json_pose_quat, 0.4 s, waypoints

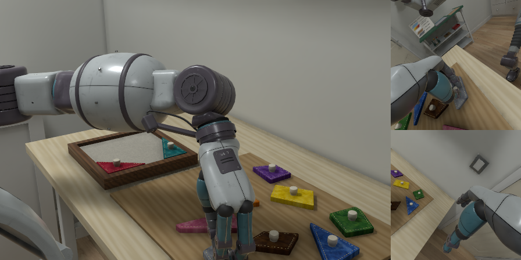R 594 -429 289, 0 0 -100, 99 -17 0, 119, tips 21 -13 152, 30 130 154, 6 130 155. L 575 -113 40, 0 0 -100, 50 87 0, 6, tips 21 -44 153, 33 -68 154, 9 -74 154. Base. Camera 60 -452 476, 74 57 -36, 60 -80 -1
{"right": {"position": [0.594, -0.429, 0.289], "rotation": [0.001, 0.765, 0.644, 0.000], "gripper": 0.119, "thumb": [0.021, -0.013, 0.152], "index": [0.030, 0.130, 0.154], "middle": [0.006, 0.130, 0.155]}, "left": {"position": [0.575, -0.113, 0.040], "rotation": [0.001, 0.258, 0.966, 0.002], "gripper": 0.006, "thumb": [0.021, -0.044, 0.153], "index": [0.033, -0.068, 0.154], "middle": [0.009, -0.074, 0.154]}, "base": [0.000, 0.000, 0.000]}

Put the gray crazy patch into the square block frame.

{"left": {"position": [0.580, -0.105, 0.079], "rotation": [0.001, 0.233, 0.973, 0.002], "gripper": 0.002, "thumb": [0.021, -0.047, 0.152], "index": [0.033, -0.067, 0.154], "middle": [0.009, -0.072, 0.153]}}
